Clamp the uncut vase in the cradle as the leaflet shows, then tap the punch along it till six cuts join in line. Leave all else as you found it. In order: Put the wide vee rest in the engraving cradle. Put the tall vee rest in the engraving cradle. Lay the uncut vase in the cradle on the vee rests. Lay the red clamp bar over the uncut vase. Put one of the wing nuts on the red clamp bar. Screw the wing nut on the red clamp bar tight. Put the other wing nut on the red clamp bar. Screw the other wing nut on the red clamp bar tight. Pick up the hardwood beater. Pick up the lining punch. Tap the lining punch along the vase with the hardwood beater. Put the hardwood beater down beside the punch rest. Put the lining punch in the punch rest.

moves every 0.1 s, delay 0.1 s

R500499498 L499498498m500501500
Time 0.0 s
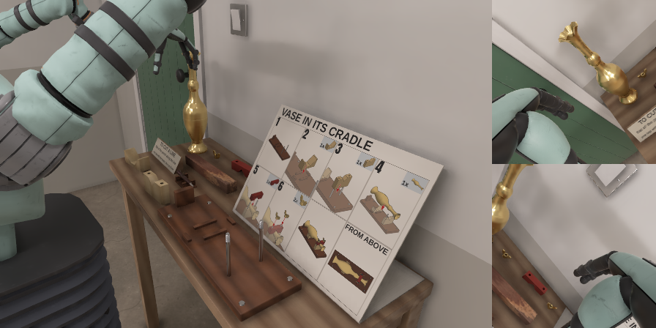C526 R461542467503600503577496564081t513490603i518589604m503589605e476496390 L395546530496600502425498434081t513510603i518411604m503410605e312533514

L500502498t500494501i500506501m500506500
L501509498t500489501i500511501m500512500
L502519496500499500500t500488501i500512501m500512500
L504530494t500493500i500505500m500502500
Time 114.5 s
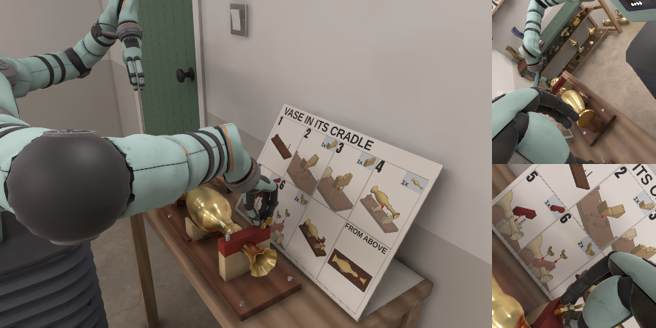C526 R510600392503600504580496559005t503528603i516542604m507549606e464536314 L426552490503600503453499588055t513495605i518428605m503427605e367551538

R500498497499511499500t520528487
hold
hold
R500498496499495500500t512521492i501490495m500487493
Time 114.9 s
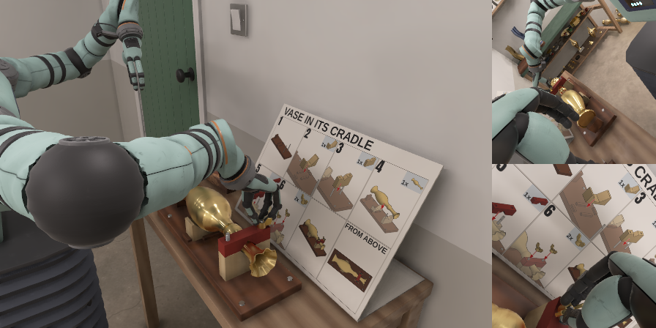C526 R510600392503600503589495545005t507528603i516542604m504549606e466538315 L426552490503600503453498588055t513495605i518428605m503427605e367550538

R500498496499489500500t505508498i500497499m500495498
R500499496499483500500t499500500i499500500m500501500
R501498497499480500500t498499500i499503501m500501500
R502494497499484499500t499498499i500503500m500501499
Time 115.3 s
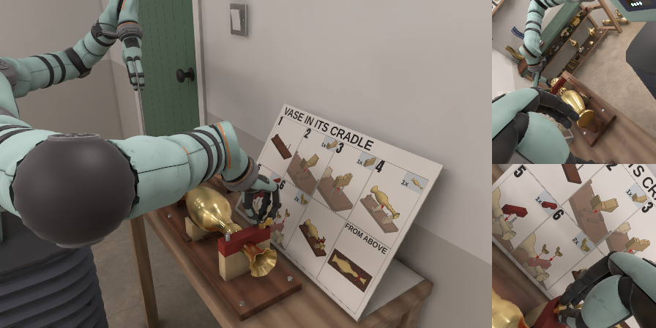C526 R510600392503600504581496559006t509527604i517542604m504550606e464536314 L426552490503600503453498588055t513495605i518428605m503427605e367550538

R502489497500489500500t499498499i499503499m500502499
R500482498t500495500i499508500m500506500
R498477500t502490501i500515501m500511500
R498479500t504491501i501516502m500510500
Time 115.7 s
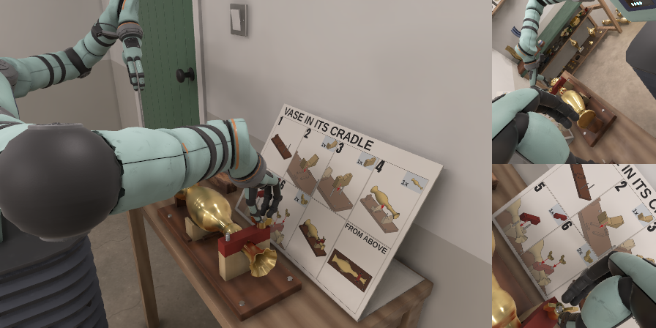C526 R512595391502600504570496572013t508524603i516546604m504553606e462533312 L427552490502600503453498588055t513495605i518428605m503427605e368551538

R498483500t504494501i502511501
R499490500
R499496500i501502500
Rt501500500
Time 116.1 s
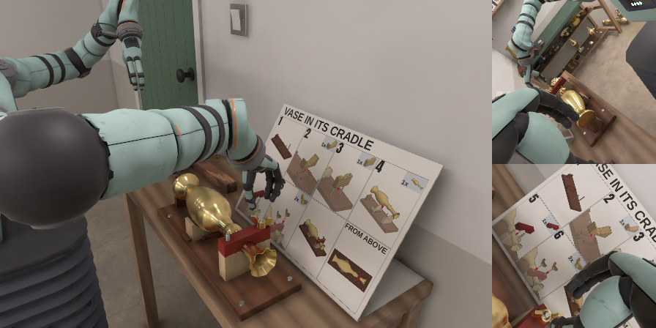C526 R511589392502600504570496572034t512516604i517561605m504562606e461531312 L426552490503600503453498588055t513495605i518428605m503427605e368551538

hold
B500501501
B499507510
B498518527
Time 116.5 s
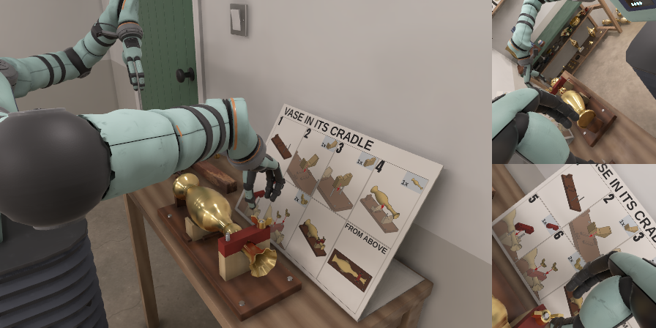C526 R511589392502600504569496572034t512516604i517562605m504562606e461531312 L426552490502600503453498588055t513495605i518428605m503427605e367551538

B497529543
R495495506499499499500 B497537554
B496539556
B496534550
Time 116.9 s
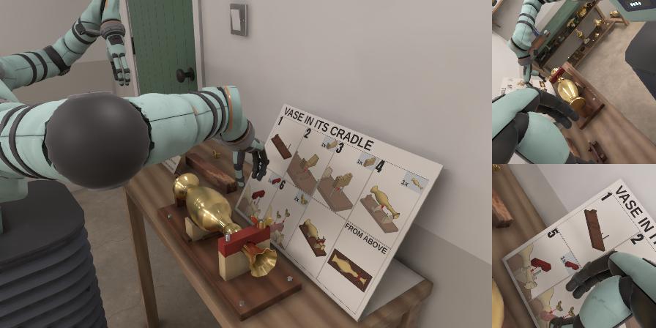C526 R504589419501600504560496580034t512516604i517562605m504562606e464531334 L408552506502600504443498582055t513495605i518428605m503427605e343551547

B498525537
B499513519
hold
hold
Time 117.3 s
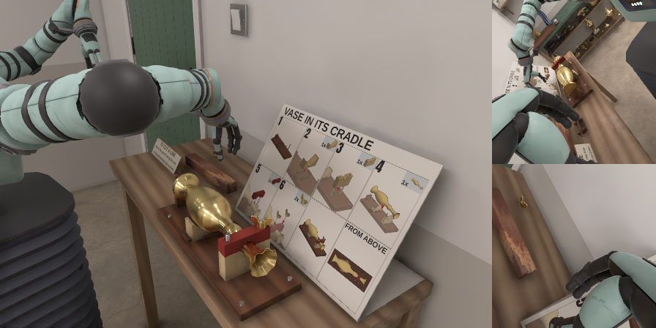C526 R493588445502600503550496586034t512516604i517562605m504562606e464530354 L387552520502600503434499575055t513495605i518428605m503427605e321550552

hold
hold
hold
hold
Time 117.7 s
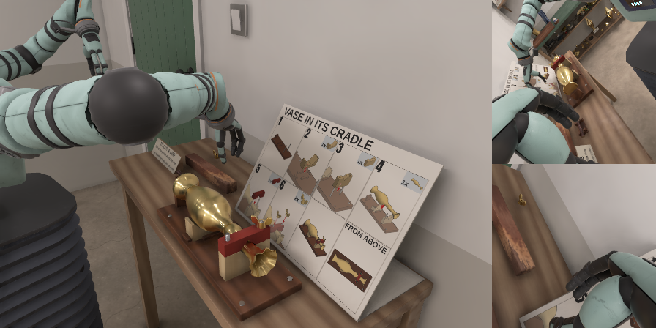C526 R495589443501600504550496586034t512516604i517562605m504562606e464531354 L389552519502600504434498575055t513495605i518428605m503427605e321551552

R499499499
hold
hold
R498500506500501500500t500501500i500499500m500498499
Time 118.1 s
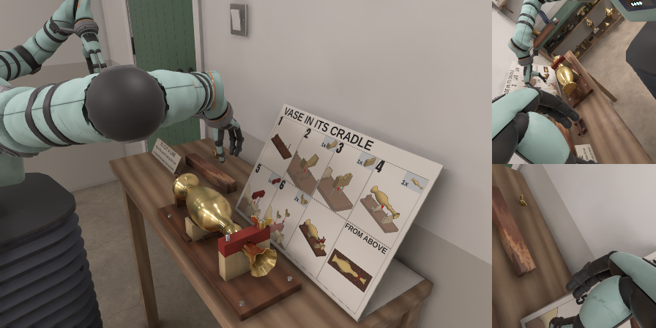C526 R494589444501600504550496586034t512516604i517562605m504562606e464531354 L389552519502600504434498575055t513495605i518428605m503427605e321551552

R496502514500503500500t500503500i500498500
R494505525500505500500t501512498i500493499m500496499
R493508535500507499500t500503500i500499500m500499500
R492510544500508499500t501511498i500493499m500496500
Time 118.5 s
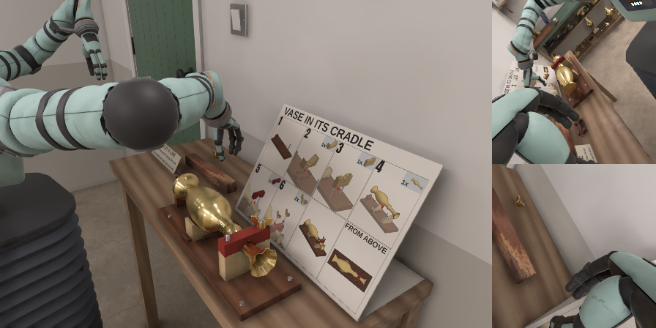C526 R493590450501600504554496584029t513519604i517560605m504560605e468536359 L389552519502600504434498575055t513495605i518428605m503427605e321551552

R492511550500510499500t500496501i500503501m500501501
R491512554500511499500
R489513556500511499500
R489512555501510499500
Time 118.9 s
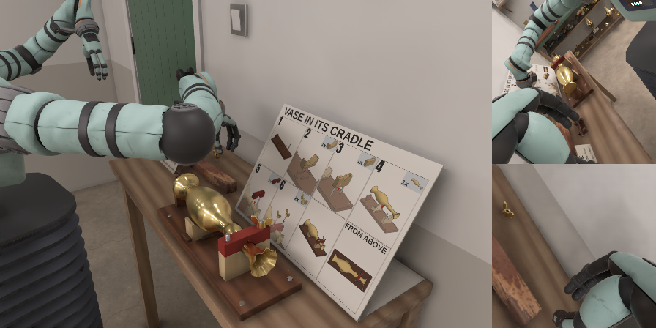C526 R490596471502600503566497575025t513522604i517559605m504559605e477551382 L389552519502600504434498575055t513495605i518428605m503427605e321550552

R490512554501510499500
R491514552501511499500
R491515552501511499500
R492514552501511499500
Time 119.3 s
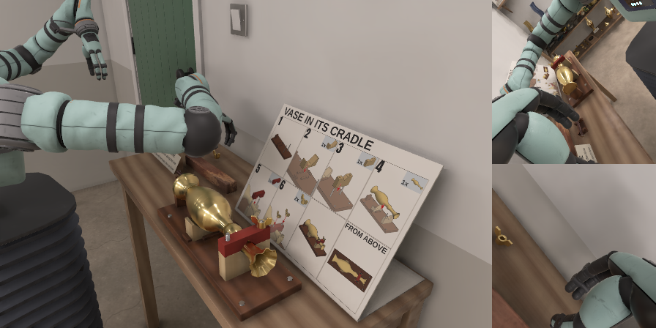C526 R485603495502600502577497564029t513519604i517560606m504560606e476560409 L389552519502600504434498575055t513495605i518428605m503427605e321550552

R493513552501511499500
R493512547501510499500
R493509539501508499500
R494506527501505499500
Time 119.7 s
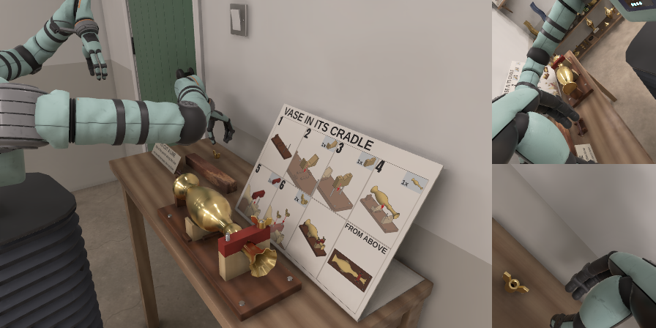C526 R482609517503600502586497550029t513519604i517560606m504560606e466564434 L389552520502600504434498575055t513495605i518428605m503427605e321550552

R497504516501503499500
R500501507501502499500
hold
R500499498
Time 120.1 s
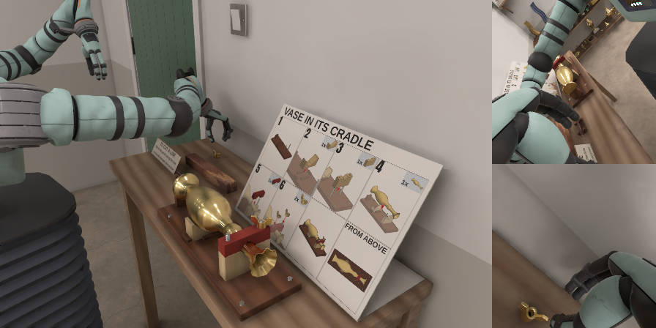C526 R480612526503600502589496545029t513519604i517560606m504560606e458564444 L389552520502600504434498575055t513495605i518428605m503427605e320550552

hold
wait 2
R500498498
hold
hold
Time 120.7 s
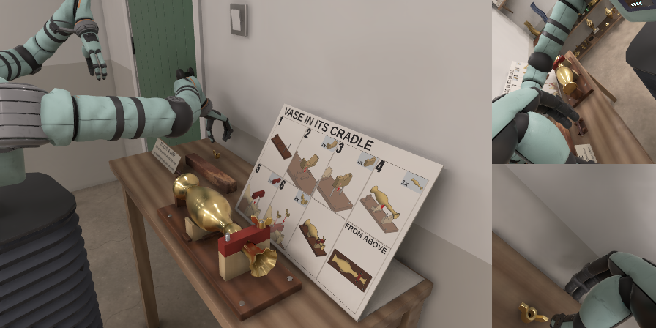C526 R480612526504600502589496545029t513519604i517560606m504560606e459564444 L389552520502600504434499575055t513495605i518428605m503427605e320550552

R499504499
R498510499
R497516500
R496521501500499500500
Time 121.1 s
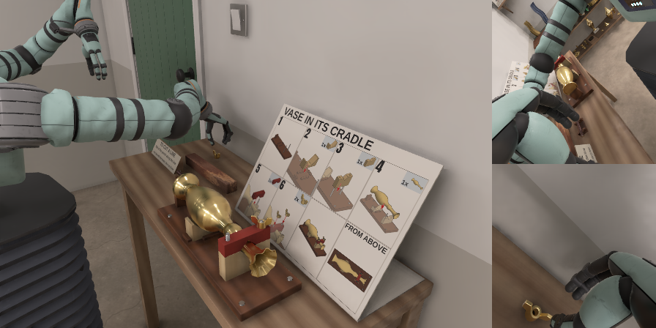C526 R480615526504600502589496545029t513519604i517560606m504560606e458566444 L389552519502600504434498575055t513495605i518428605m503427605e320550552

R497522501e493507505
R499520500e493506505
R500513499
R499507498
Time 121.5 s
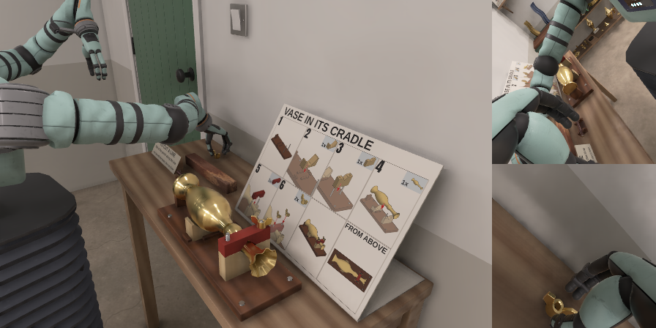C526 R479625527504600502589496546029t513519604i517560606m504560606e455569446 L389552520502600504434498575055t513495605i518428605m503427605e321551552

R499503498
hold
hold
Rt500503500i500496500m500496500
Rt500505500i500493500m500494500
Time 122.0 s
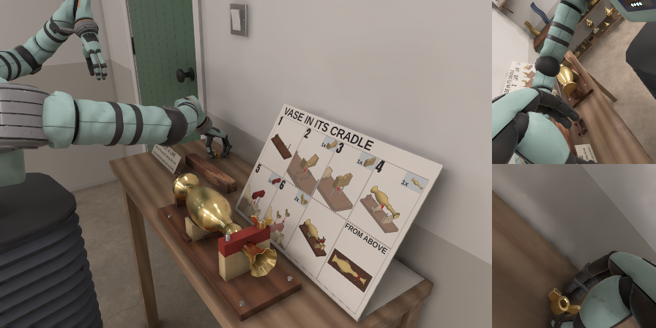C526 R479627527504600502589496546029t513519604i517560606m504560606e455570446 L389552520502600504434498575055t513495605i518428605m503427605e321550552

Rt500505500
Rt500505500i500493500m499494500
Rt500504500i500493500m499494500
Rt500504500i500493500m500494500
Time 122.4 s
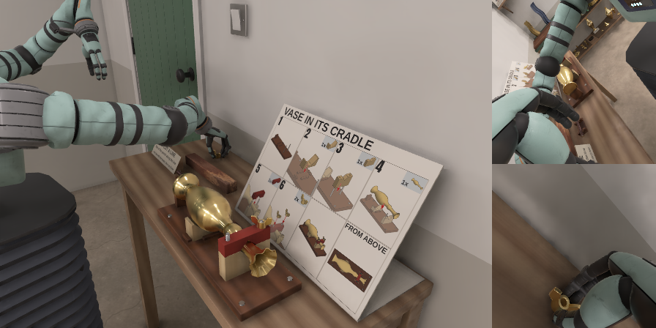C526 R479627527504600502589496546016t513524604i517553606m503553606e455570446 L389552520502600504434499575055t513495605i518428605m503427605e321551552

Rt500504500i500494499m500494499
Rt500499500i500498499m500494500
Rm500494500
R499497498m500495500
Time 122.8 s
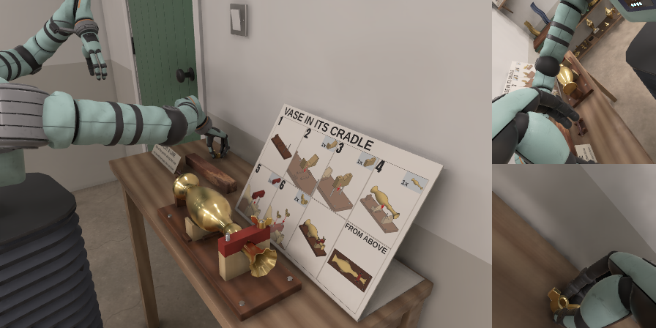C526 R479627527504600502589496546011t513524605i518549606m503546606e455570446 L389552520502600504434498575055t513495605i518428605m503427605e321551552

R499495498t500508498i500495499m500500499
R499489498t501512497i500493498m500500498
R499482498t501514496i500491497m500499498
R499475492500499501500
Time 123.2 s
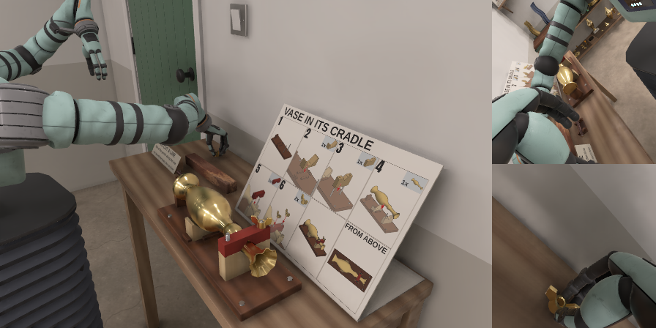C526 R479624527504600502589496546007t512527604i518548606m503545605e455570446 L389552520502600504434499575055t513495605i518428605m503427605e321551552

R497470484500497501500i499491497
R496467473500495500500t502510498
R495466463500494500500
R494466457500493501500e527484461
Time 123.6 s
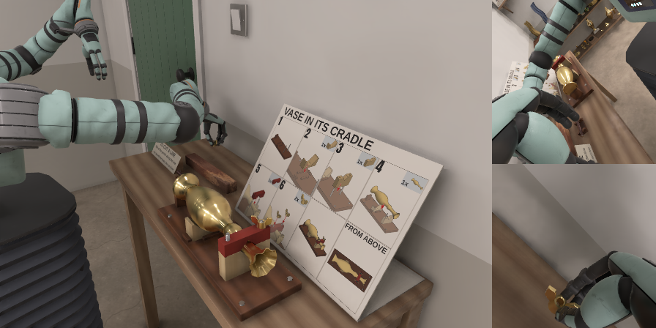C526 R478611518504600503586495551006t512527604i518547606m503545605e463566438 L389552520502600503434499575055t513495605i518428605m503427605e321551552

R493466453499492501500
R493467450499491501500
R494469449499491501500
R496473448498490501500
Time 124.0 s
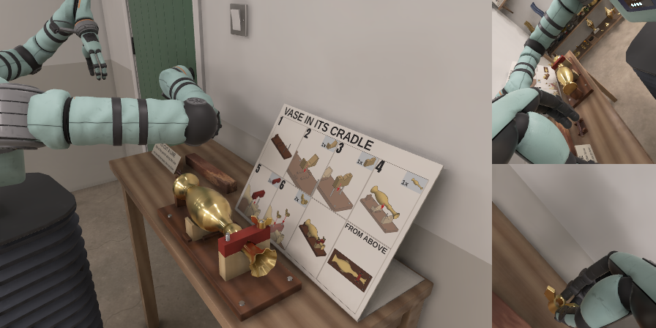C526 R476597498503600504579495561006t512527605i518547606m503545605e474558418 L389552519502600504434499575055t513495605i518428605m503427605e320551552

R498477446498488501500
R502483444499487501500
R505488443499486500500
R506491442499485500500
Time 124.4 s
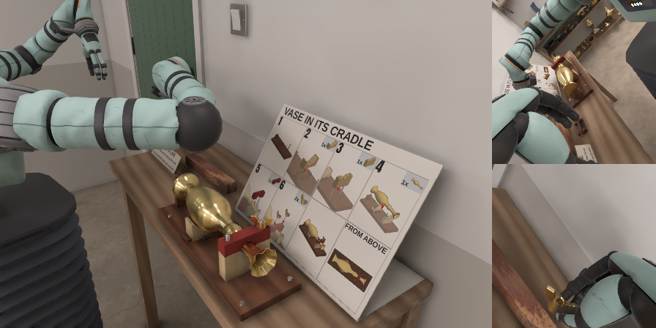C526 R476588475503600504567495574006t512527605i518547606m503545605e478551393 L389552519502600504434499575055t513495605i518428605m503427605e321551552

R507493442499485501500
R508495442499485501500
R508494442499484501500
R507494442499484501500
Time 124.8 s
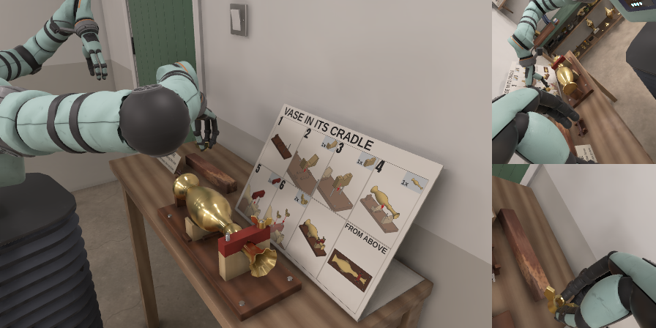C526 R480586451502600504547495588006t512528605i518547606m503544604e470538361 L389552519502600504434499575055t513495605i518428605m503427605e321551552

R507493442499484501500
R507492442499485500500t501511496i500492497m501498499e450456476
R508491442500486500500t501508497e458479476
R509493442501485500500m500499500e466497475
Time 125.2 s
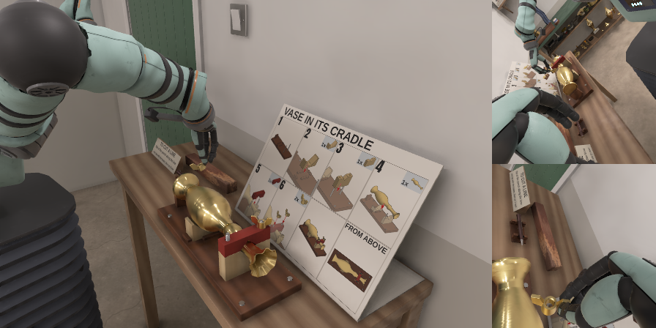C526 R484583426501600503525497597000t512533603i518544605m504542604e447513345 L389552519502600504434499575055t513495605i518428605m503427605e321551552

R511495443500485500500t502506498e474507478
R513500445500485501500e484516482
R516505447500486501500m500499500e493521485
R518512451499487500500e501520491
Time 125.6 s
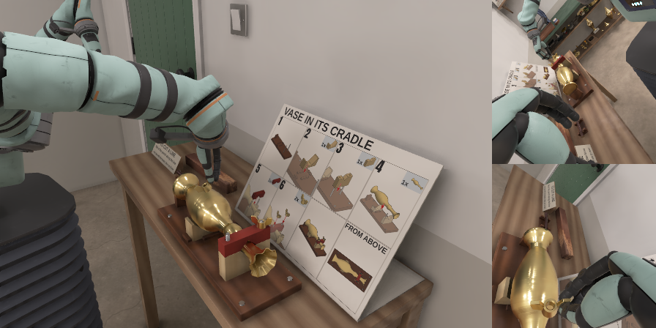C526 R489583403500600505503495600000t512533603i518544605m503542604e434515335 L389552519502600504434498575055t513495605i518428605m503427605e321551552

R519516457499488500500e508518496
R516517468499491500500e511515499
R511516478498494500500e510512500
R506512487498496500500e508508501
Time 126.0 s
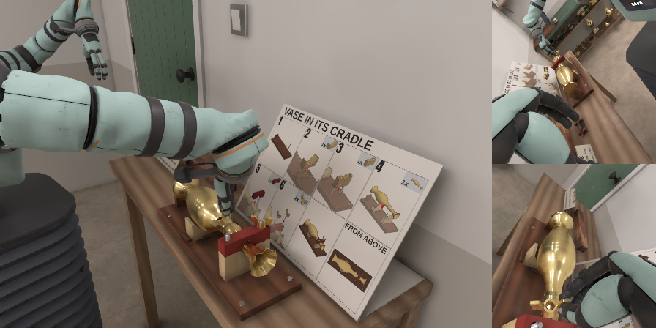C526 R497590387499600505487495599000t512533603i518544605m504542604e435523332 L389552519502600504434498575055t513495605i518428605m503427605e321551552

R502507494
R500503498t503504499
Rt503501500i499496499m500501501
Rt503500500
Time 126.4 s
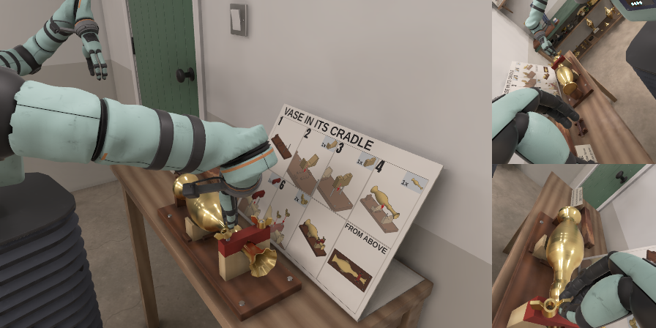C526 R498594385499600504485496599000t512533603i518544605m504541604e438526332 L389552519502600504434498575055t513495605i518428605m503427605e321551552

hold
Rt502502500
hold
R498498501
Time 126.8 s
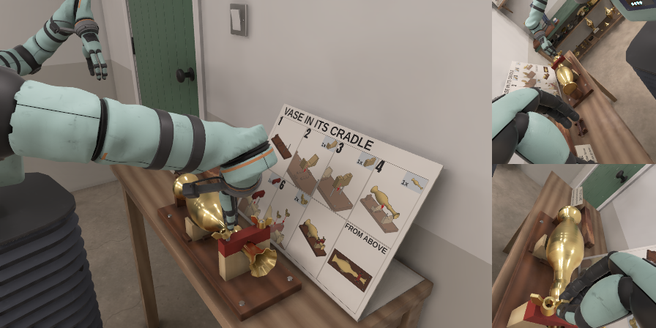C526 R498594385499600504485496599000t513531604i518543605m504542605e438526332 L389552519502600504434498575055t513495605i518428605m503427605e321551552

R497498502t502505499
hold
hold
hold
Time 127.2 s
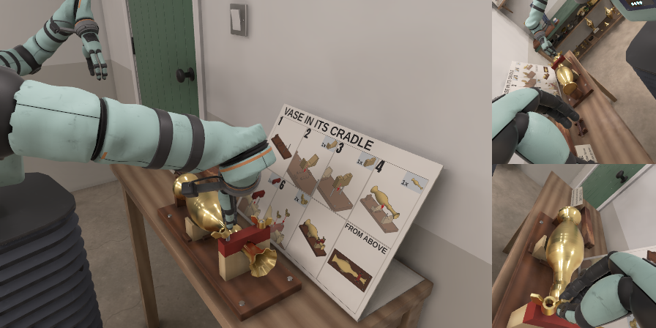C526 R498594386499600504485496599000t513531604i518544605m504542605e437526332 L389552519502600504434498575055t513495605i518428605m503427605e321551552

R499497500
R499496500
R500494500501502501500
R500493500501504502500
R500494499500507504500e500504499
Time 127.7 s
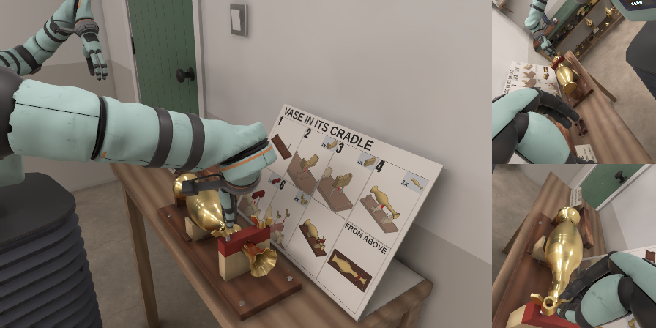C526 R498593386498600504486496599000t513532604i518544605m504542605e437526332 L389552519502600504434498575055t513495605i518428605m503427605e321551552

R501496499500510506500e501506499
R502497499501512508500e503506500
R503498499501515509500e503506500
R503499499501516510500
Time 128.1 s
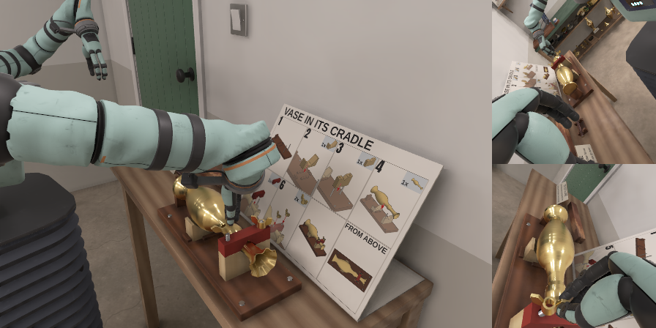C526 R499592385490599506501494600000t513532604i518544605m504542605e437527332 L389552519502600504434498575055t513495605i518428605m503427605e321551552

R503499499501516510500
R503499498500516510500
R502499498500515509500
R501499498501516509500
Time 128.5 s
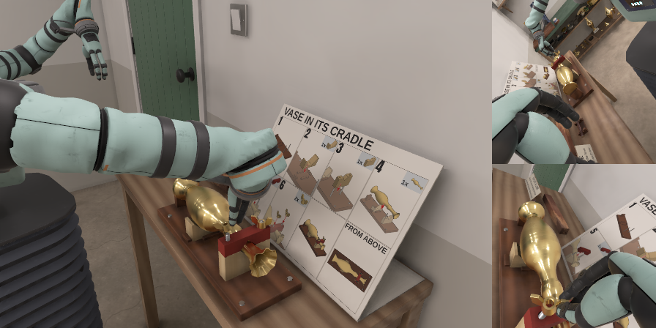C526 R500593383476596511526496596000t513532604i518544605m504542605e438529332 L389552519502600504434498575055t513495605i518428605m503427605e321551552

R501500498501516510500
R501501497501516510500
R501501498501515509500
R501500498500514508500
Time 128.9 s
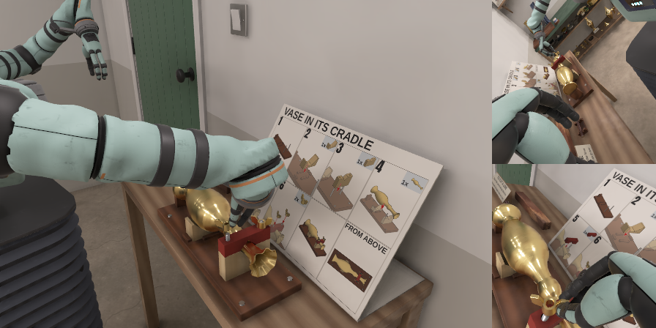C526 R500594381465592520549500587000t513532604i518544605m504542605e437530331 L389552519502600504434498575055t513495605i518428605m503427605e321551552

R500500497500512507500
R499500498501508505500
R499499499501505503500
hold
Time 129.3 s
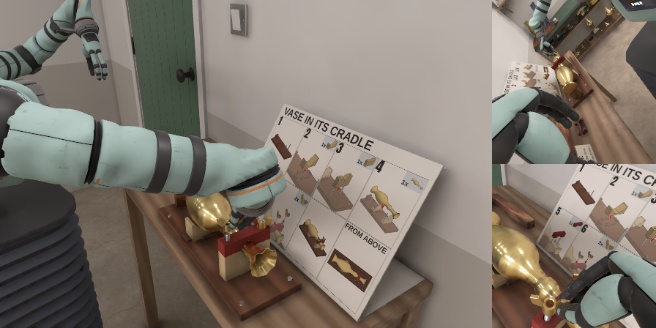C526 R500596380459587527564506577000t513532604i518544605m504542605e437531331 L389552519502600504434498575055t513495605i518428605m503427605e321551552

hold
hold
R498500500
R498503499
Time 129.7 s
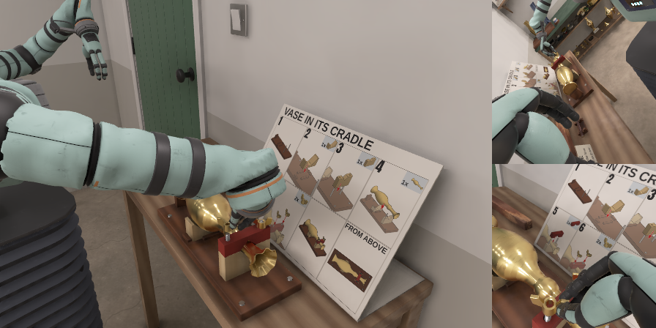C526 R500596380459587528565506576000t513532604i518544605m504542605e437531330 L389552519502600504434498575055t513495605i518428605m503427605e321551552

R498503499
R498502500
R499501501
R499500501
